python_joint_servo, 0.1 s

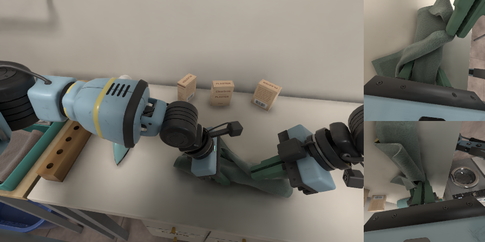R joints 139 56 -118 130 -73 43 -28, 396 -128 912, 0 56 -83, -100 0 0, 5. L joints 114 22 -101 110 80 -45 -1, 426 -68 843, 2 -56 -83, -100 0 -2, 49. Torso joints 378. Base. Head 9 49. Camera 202 12 1278, 65 10 -75, 15 -99 0
right.servo_j([2.425, 0.984, -2.058, 2.267, -1.277, 0.747, -0.482])
right.gripper.move(0.005)
left.servo_j([1.997, 0.386, -1.771, 1.920, 1.402, -0.782, -0.011])
left.gripper.move(0.049)
torso.move(0.378)
base.move(0.000, 0.000, 0.000)
head.move(0.152, 0.849)

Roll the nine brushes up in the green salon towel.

right.servo_j([2.405, 0.987, -2.075, 2.285, -1.323, 0.725, -0.460])
right.gripper.move(0.006)
head.move(0.154, 0.849)
